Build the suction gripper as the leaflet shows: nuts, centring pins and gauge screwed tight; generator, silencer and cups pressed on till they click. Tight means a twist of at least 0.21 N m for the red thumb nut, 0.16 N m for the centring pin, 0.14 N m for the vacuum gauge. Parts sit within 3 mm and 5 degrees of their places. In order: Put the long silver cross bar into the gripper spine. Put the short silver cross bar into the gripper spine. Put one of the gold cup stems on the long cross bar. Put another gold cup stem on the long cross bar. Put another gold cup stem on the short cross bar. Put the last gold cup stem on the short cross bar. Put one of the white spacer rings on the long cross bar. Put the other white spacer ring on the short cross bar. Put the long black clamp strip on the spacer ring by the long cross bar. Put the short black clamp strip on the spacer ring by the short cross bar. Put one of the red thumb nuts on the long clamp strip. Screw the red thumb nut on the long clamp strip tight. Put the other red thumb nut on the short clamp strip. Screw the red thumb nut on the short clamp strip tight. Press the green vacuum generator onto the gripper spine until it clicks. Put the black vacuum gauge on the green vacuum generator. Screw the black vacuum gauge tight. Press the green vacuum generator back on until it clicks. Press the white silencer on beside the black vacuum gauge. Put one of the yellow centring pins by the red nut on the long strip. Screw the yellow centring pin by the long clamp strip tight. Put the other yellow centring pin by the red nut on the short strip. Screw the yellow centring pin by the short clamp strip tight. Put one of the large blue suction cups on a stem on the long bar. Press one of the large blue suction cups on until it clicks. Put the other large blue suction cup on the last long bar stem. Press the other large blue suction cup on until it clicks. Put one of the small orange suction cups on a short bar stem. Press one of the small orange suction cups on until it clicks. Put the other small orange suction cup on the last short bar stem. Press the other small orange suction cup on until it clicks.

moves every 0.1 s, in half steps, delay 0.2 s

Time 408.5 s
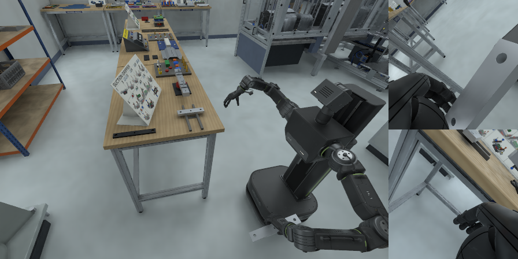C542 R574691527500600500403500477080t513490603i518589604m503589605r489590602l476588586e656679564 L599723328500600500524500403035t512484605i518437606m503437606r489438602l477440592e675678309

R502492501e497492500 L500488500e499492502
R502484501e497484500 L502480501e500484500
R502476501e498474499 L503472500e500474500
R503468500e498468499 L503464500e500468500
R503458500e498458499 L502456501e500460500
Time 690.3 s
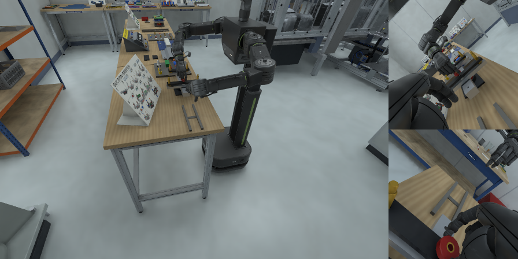C542 R485645536502600499523498403012t503523605i520558605m505537558r492535552l482534547e486593632 L503630461493594533522534409052t513493605i520429606m506428605r491466555l482467550e579585442

Rt504499500i496500500
Rt502497500i498503500
Rt501495500i499504500
Rt498497500i503503500
Rt491500500i509500500
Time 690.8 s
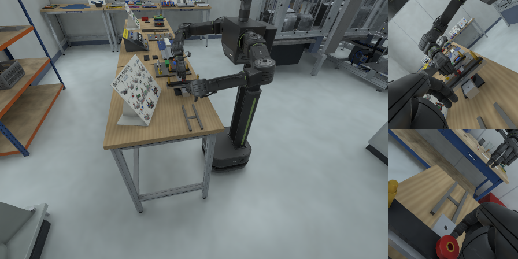C542 R485645536502600499523498403018t510519605i512561605m505537558r492535552l482534547e486593632 L503630461493594533522534409052t513493605i520429606m506428605r491466555l482467550e579585442

Rt486505500i515496500
Rt485508499i515492499
Rt491509499i508492499
Rt500510500i500491499
Rt507511500i494489498
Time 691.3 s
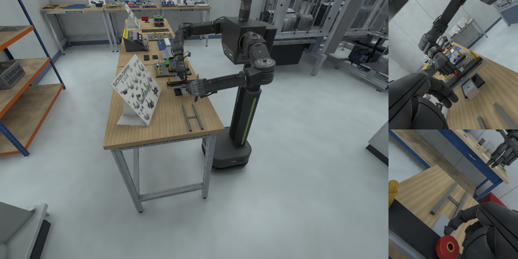C542 R485645536502600499523498403014t496521604i528558605m505537558r492535552l482534547e485593632 L503630461493594533522534409052t513493605i520429606m506428605r491466555l482467550e579585442

Rt509511500i493489498
Rt509506500i494492498
Rt509505500
Rt510504500i494493498
Rt511505499i493493497
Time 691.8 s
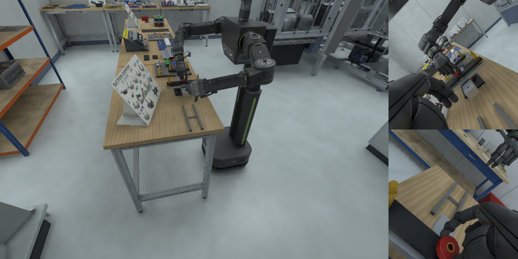C542 R485645536502600499523498403005t497527604i526554605m505537558r492535552l482534547e485593632 L503630461492594533522534409052t513493605i520429606m506428605r491466555l482467550e579585442

Rt511505498i492493497
Rt512507498i492493497
Rt511508498i493492497
Rt511509497i495491497
hold
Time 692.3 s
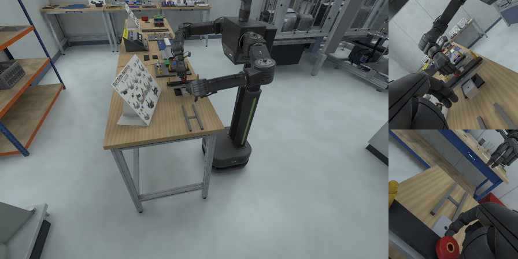C542 R485645536502600499523498403013t505522605i518558605m505537558r492535552l482534547e486593632 L503630461493594533522534409052t513493605i520429606m506428605r491466555l482467550e579585442

Rt503498500i498502500
Rt501496500i499504500
Rt499496500i501504500
Rt494498500i507502500
Rt487503500i512498500
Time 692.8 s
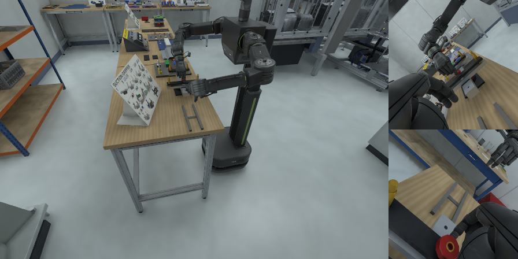C542 R485645536502600499523498403019t511518604i512562605m505537558r492535552l482534547e486593632 L503630461493594533522534409052t513493605i520429606m506428605r491466555l482467550e579585442

Rt484507500i515493500
Rt489509499i511492500
Rt497509499i504491499
Rt505511500i497490498
Rt508511500i493489497
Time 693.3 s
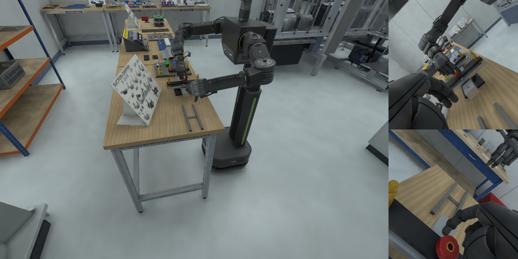C542 R485645536502600499523498403011t495523604i529556605m505537558r492535552l482534547e485593632 L503630461493594533522534409052t513493605i520429606m506428605r491466555l482467550e579585442

Rt509506501i494492498
Ri494493498
Rt510505500i494493498
Rt510505499i493493498
Rt511505498i492493497
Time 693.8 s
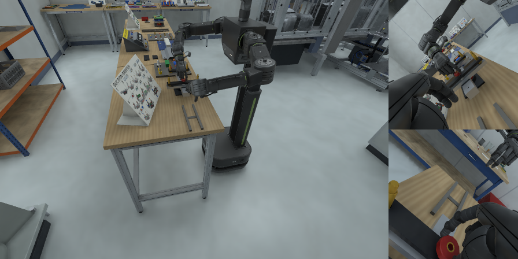C542 R485645536502600499523498403006t498527605i526554605m505537558r492535552l482534547e485593632 L503630461492594533522534409052t513493605i520429606m506428605r491466555l482467550e579585442

Rt511506498i492493497
Rt512508498i493492497
Ri494491497
Rt509510497
Rt504499500i497501500
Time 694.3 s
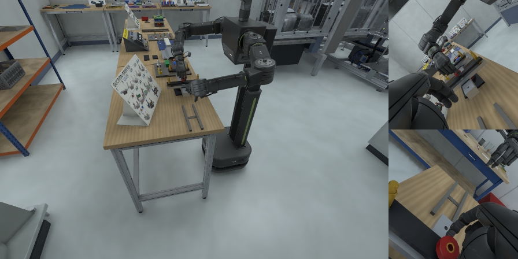C542 R485645536502600499523498403014t507521605i517558605m505537558r492535552l482534547e486593632 L503630461493594533522534409052t513493605i520429606m506428605r491466555l482467550e579585442

Rt502496499i499504500
Rt500495500i499504500
Rt496497500i504503500
Rt489501500i510499500
Rt485506500i515495500
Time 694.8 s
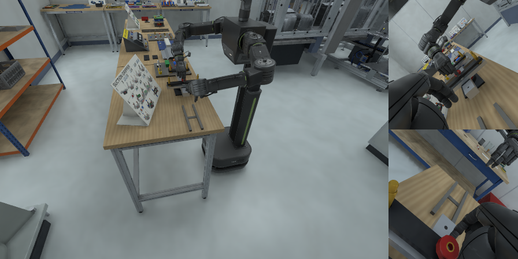C542 R485645536502600499523498403020t511517604i513563605m505537558r492535552l482534547e486593632 L503630461493594533522534409052t513493605i520429606m506428605r491466555l482467550e579585442

Rt486509499i514492500
Rt493509499i507491499
Rt502510500i499490499
Rt508511500i494489498
Rt510507501i493491498
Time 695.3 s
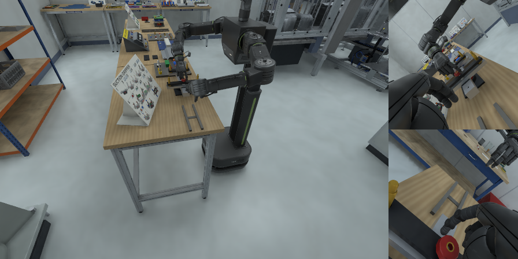C542 R485645536502600499523498403009t495525604i529555605m505537558r492535552l482534547e485593632 L503630461493594533522534409052t513493605i520429606m506428605r491466555l482467550e579585442

Rt509506500
Rt509505500i493493498
Rt509505499i493493497
Rt510505499i492493497
Rt511506498i493493497
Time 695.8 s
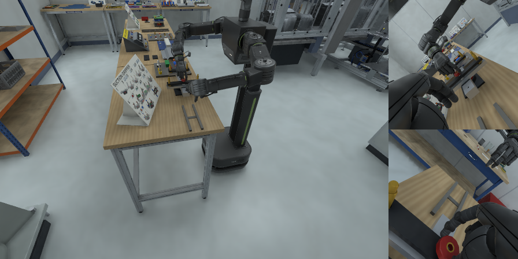C542 R485645536502600499523498403007t499526605i525555605m505537558r492535552l482534547e486593632 L503630461492594533522534409052t513493605i520429606m506428605r491466555l482467550e579585442

Rt511507498i493492497
Rt511508497i494491497
Ri495490497
Rt504499500i496500500
Rt502497500i498502500
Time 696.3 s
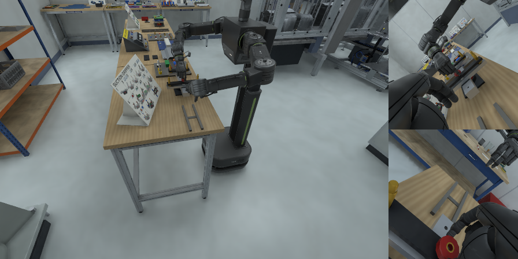C542 R485645536502600499523498403014t509521605i515559605m505537558r492535552l482534547e486593632 L503630461493594533522534409052t513493605i520429606m506428605r491466555l482467550e579585442

Rt500495500i499505500
Rt498496500i502503500
Rt492499500i508501500
Rt486504500i513496500
Rt485508499i515492499
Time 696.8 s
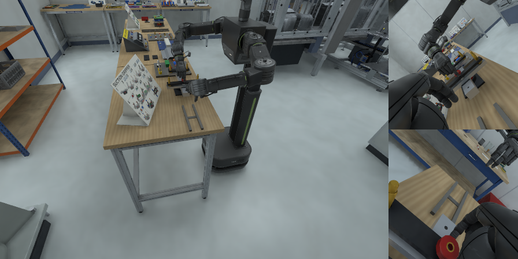C542 R485645536502600499523498403021t510516605i514563605m505537558r492535552l482534547e486593632 L503630461492594533522534409052t513493605i520429606m506428605r491466555l482467550e579585442

R503500502t490509499i509492499
Rt499509500i502491499
Rt506511501i496490499
Rt509511500i494489498
Rt509507500i494492498
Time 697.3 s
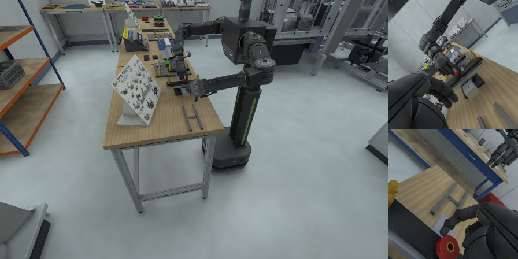C542 R485645536502600499523498403007t496526604i528554604m505537558r492535552l482534547e486593632 L503630461493594533522534409052t513493605i520429606m506428605r491466555l482467550e579585442

hold
Rt508506500
Rt508506500i495493498
Rt509506500
Ri495493497
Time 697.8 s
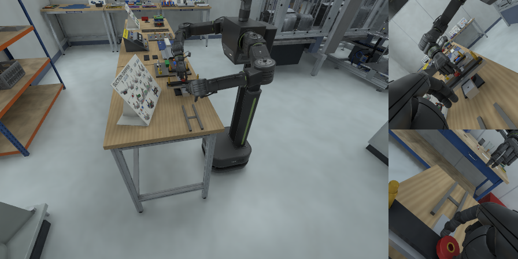C542 R485645536502600499523498403006t498526605i526553605m505537558r492535552l482534547e486593632 L503630461493594533522534409052t513493605i520429606m506428605r491466555l482467550e579585442

Ri495493497
Rt508507499
hold
Rt500499500i500501500
Rt498497500i502503500
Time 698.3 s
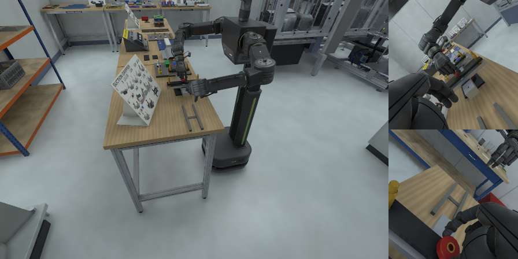C542 R485645536502600499523498403009t500524605i523556605m505537558r492535552l482534547e486593632 L503630461492594533522534409052t513493605i520429606m506428605r491466555l482467550e579585442

Rt497496500
Rt497498500i503501500
Rt496501500i504499500
Rt496503499i505497500
Rt496504499
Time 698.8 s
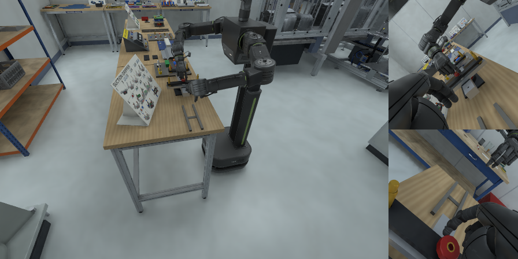C542 R485645536502600499523498403015t497521605i526559605m505537558r492535552l482534547e486593632 L503630461493594533522534409052t513493605i520429606m506428605r491466555l482467550e579585442

Rt501506500i500495500
Rt505508501i495492499
Rt510511500i493489497
Rt510507501i494492498
hold
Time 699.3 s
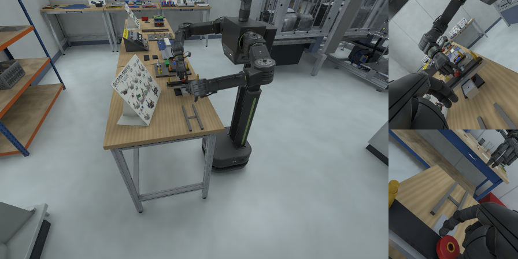C542 R485645536502600499523498403005t496527604i528553605m505537558r492535552l482534547e486593632 L503630461493594533522534409052t513493605i520429606m506428605r491466555l482467550e579585442

hold
Rt508506500
hold
hold
Ri495492498
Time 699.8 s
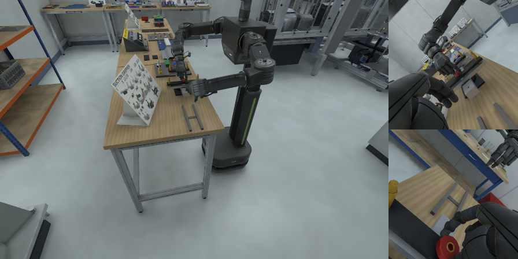C542 R485645536502600499523498403006t498527605i527554605m505537558r492535552l482534547e486593632 L503630461493594533522534409052t513493605i520429606m506428605r491466555l482467550e579585442

hold
hold
Rt505509499i496491497
Rt502504500i499495498
Rt497499500i502500499
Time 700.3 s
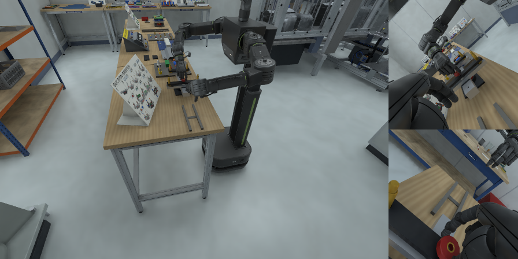C542 R485645536502600499523498403007t498526605i525554605m505537558r492535552l482534547e486593632 L503630461492594533522534409052t513493605i520429606m506428605r491466555l482467550e579585442

Rt496497500i503502500
Rt500495500i500505500
Rt506493500i494507500
Rt513492500i488507500
Rt514494500i486505500
Rt499501500i500499500
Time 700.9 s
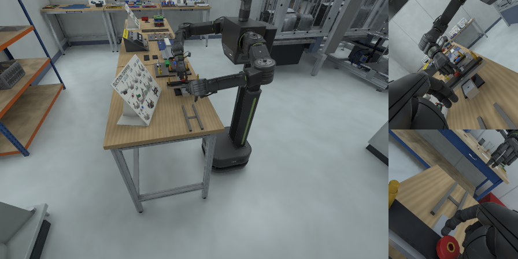C542 R485645536502600499523498403015t499521605i524560605m505537558r492535552l482534547e486593632 L503630461493594533522534409052t513493605i520429606m506428605r491466555l482467550e579585442

Rt504498500i497500500m500499504r500500502l500500501
Rt504498499i497500500r500499503
Ri496502500l500499503
Ri497501500
Rt502505500i499497500m500500501
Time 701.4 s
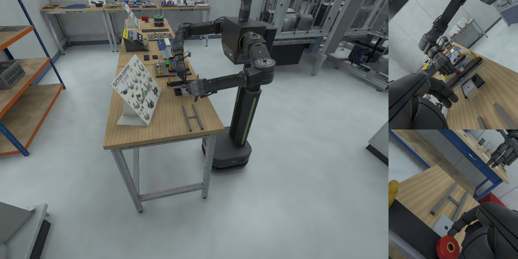C542 R485645536502600499523498403020t510516605i514563605m505536561r492534554l482534548e486593632 L503630461493594533522534409052t513493605i520429606m506428605r491466555l482467550e579585442

Rt501505500i499496500
Ri500495500
Rt500499500i500498500
Rt500504499i500496499m500500499
Rt501508498i501492498m500500497r500500498l501500498
Rt501509498i501491498
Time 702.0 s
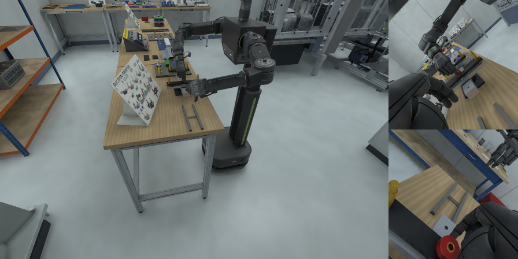C542 R485645536502600499523498403016t512519604i513560605m505536561r492534555l482533549e486593632 L503630461493594533522534409052t513493605i520429606m506428605r491466555l482467550e579585442

Rm500500497r500500497
Rm500500497l500500498
Rr500500498
Rm500500497r500500498l500500498
hold
Rm500500497r500500498l500501498
hold
Rr500500498l500501498
Rm500501498r500501498
hold
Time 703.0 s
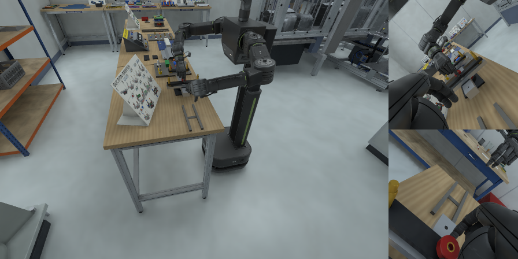C542 R485645536502600499523498403016t513520604i513560605m505537554r492534549l482534544e486593632 L503630461493594533522534409052t513493605i520429606m506428605r491466555l482467550e579585442

hold
hold
Rr499501499l500501499
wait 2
Ri501493499m500500501r500500501l500500501
Rt500498500i500502500m500500502r500499502l500499502
Rt499495500i501505500
Rt494496500i505504500m500500502r500499502l501499502
Rt488500500i512500500m500500502r500500502
Rt484506500i516494500
Rt486508500i513492500m500500502r500500502l500500501
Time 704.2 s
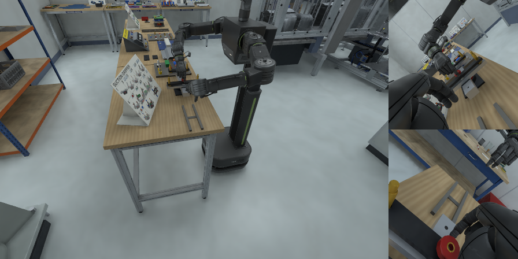C542 R485645536502600499523498403022t509516604i516564605m505537555r492534550l482534545e486593632 L503630461492594533522534409052t513493605i520429606m506428605r491466555l482467550e579585442

Rt494509500i505491500
Rt503511500i497490499l500500501
Rt509512499i494489497
Rt510507500i494492498m500500501
Rr500500501
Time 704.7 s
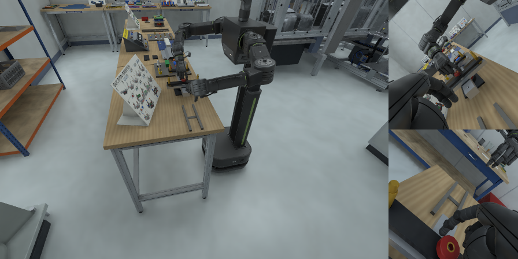C542 R485645536502600499523498403006t497527604i528553605m505537557r492534552l482534546e486593632 L503630461493594533522534409052t513493605i520429606m506428605r491466555l482467550e579585442

Rt509504500i494494498
Rt510505499i493494498l500500501
Rt511505498i492494497
Rt512506498i492494497
Rt512507497i492493497
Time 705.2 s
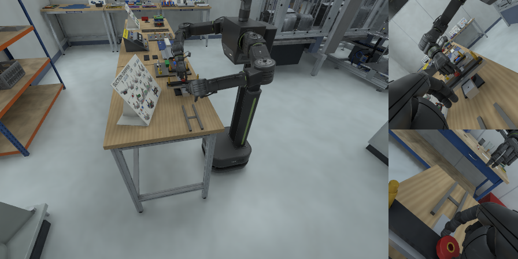C542 R485645536502600499523498403009t501524604i524555605m505537558r492534553l482534547e486593632 L503630461493594533522534409052t513493605i520429606m506428605r491466555l482467550e579585442

Rt512508498i493492498
Rt510510497
Rt506499500i497501500
Rt503497500i498504500
Rt502495500i499505500
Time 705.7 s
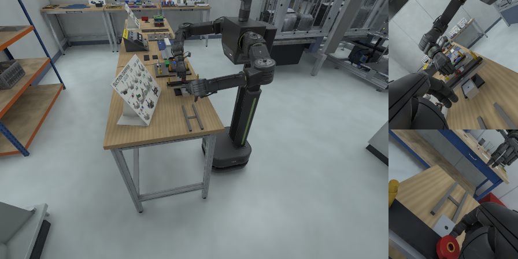C542 R485645536502600499523498403015t512520604i513559605m505537558r492534553l482534548e486593632 L503630461493594533522534409052t513493605i520429606m506428605r491466555l482467550e579585442

Rt497496500i502504500
Rt489499500i509501500
Rt483504500i515496500
Rt483508500i516492500
Rt490509500i509491500
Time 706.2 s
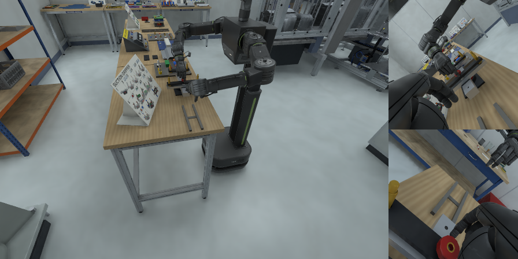C542 R485645536502600499523498403022t508516604i517564605m505537558r492534553l482534548e486593632 L503630461493594533522534409052t513493605i520429606m506428605r491466555l482467550e579585442

Rt499511500i501490499
Rt507512499i495489498
Rt509511499i494489497
Rt509505500i495493498
Rt509504500i494494498
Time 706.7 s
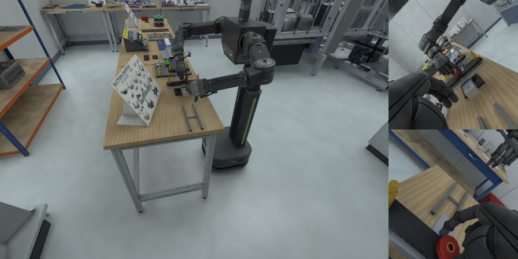C542 R485645536502600499523498403005t497528604i528553605m505537558r492534553l482534548e486593632 L503630461493594533522534409052t513493605i520429606m506428605r491466555l482467550e579585442

Rt510504499i493494497
Rt511504498i493494497
Rt512505498i492494497
Rt512506498i492494498
Rt512508498i492493498
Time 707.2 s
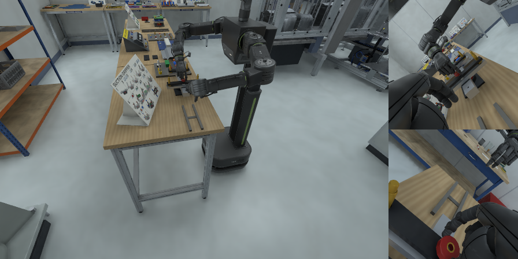C542 R485645536502600499523498403010t502524604i523556605m505537558r492534553l482534548e486593632 L503630461493594533522534409052t513493605i520429606m506428605r491466555l482467550e579585442

Rt510509498
Rt509510497i497491498
Rt504498500i498503500
Rt503495500i499505500
Rt500495500i500505500
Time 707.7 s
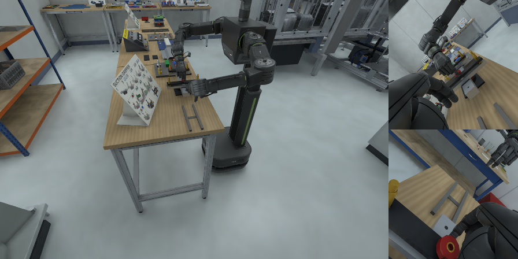C542 R485645536502600499523498403015t513520604i513559605m505537558r492534553l482534548e486593632 L503630461493594533522534409052t513493605i520429606m506428605r491466555l482467550e579585442

Rt493497500i506503500
Rt485502500i513498500
Rt482507500i517493500
Rt486509500i512492500
Rt495510499i504491499
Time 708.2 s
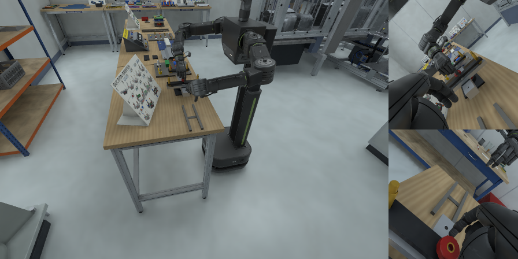C542 R485645536502600499523498403021t504516605i521563605m505537558r492534553l482534548e486593632 L503630461493594533522534409052t513493605i520429606m506428605r491466555l482467550e579585442

Rt505511499i497490498
Rt509512499i494489498
Rt509506500
Rt509504500i495493498
Rt510504500i494494498
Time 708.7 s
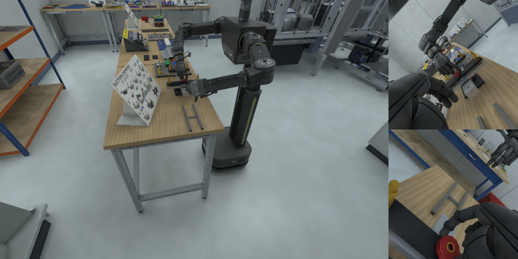C542 R485645536502600499523498403004t497528604i528553605m505537558r492534553l482534548e486593632 L503630461493594533522534409052t513493605i520429606m506428605r491466555l482467550e579585442

Rt510504499i492495497
Rt512505498i492495497
Rt512506498i491494498
Rt512507498i492493498
Rt511508498i493492498
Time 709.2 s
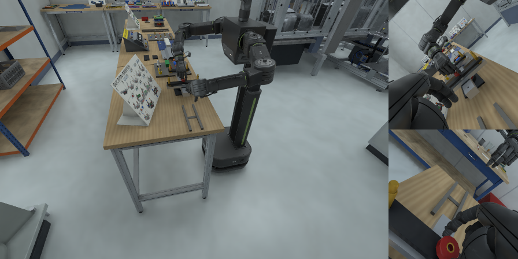C542 R485645536502600499523498403011t503523604i521557605m505537558r492534553l482534548e486593632 L503630461493594533522534409052t513493605i520429606m506428605r491466555l482467550e579585442

Rt509509497
Rt505498500i498501500
Rt503496500i499504500
Rt501495500i499505500
Rt496496500i503504500
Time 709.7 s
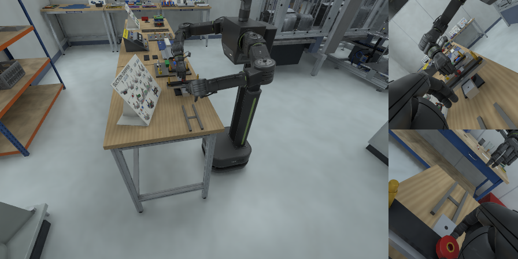C542 R485645536502600499523498403017t513519604i512560605m505537558r492534553l482534548e486593632 L503630461493594533522534409052t513493605i520429606m506428605r491466555l482467550e579585442

Rt488500500i510500500
Rt483505500i517495500
Rt483509500i515492500
Rt492509500i508491500
Rt501511500i499490499
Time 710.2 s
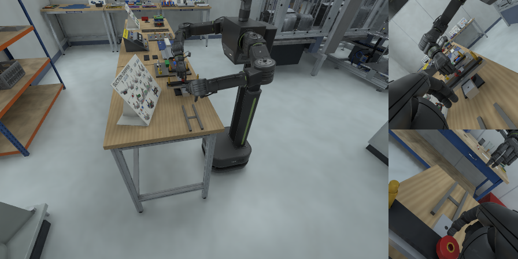C542 R485645536502600499523498403019t501518604i525561605m505537558r492534553l482534548e486593632 L503630461493594533522534409052t513493605i520429606m506428605r491466555l482467550e579585442

Rt508512499i494489498
Rt510508500
Ri495493498
Rt509504500i494494498
Rt510504499i493494498
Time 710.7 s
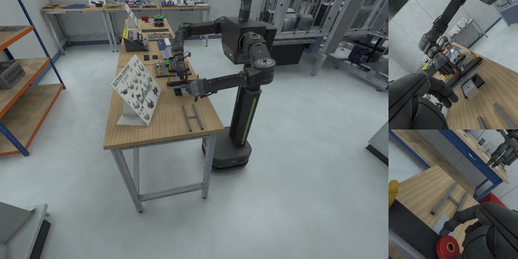C542 R485645536502600499523498403005t498527604i528553605m505537558r492534553l482534548e486593632 L503630461493594533522534409052t513493605i520429606m506428605r491466555l482467550e579585442

Rt511505498i492494497
Rt512506498i492494497
Rt512507497i492493497
Rt512508497i493492497
Rt510509497i495491498
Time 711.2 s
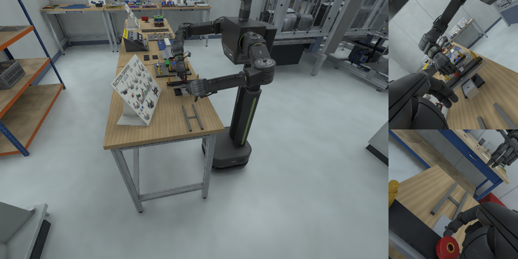C542 R485645536502600499523498403013t505522604i520558605m505537558r492534553l482534548e486593632 L503630461493594533522534409052t513493605i520429606m506428605r491466555l482467550e579585442

Rt505499500i496501500
Rt503497500i498503500
Rt502495500i499505500
Rt499496500i501504500
Rt492498500i508502500
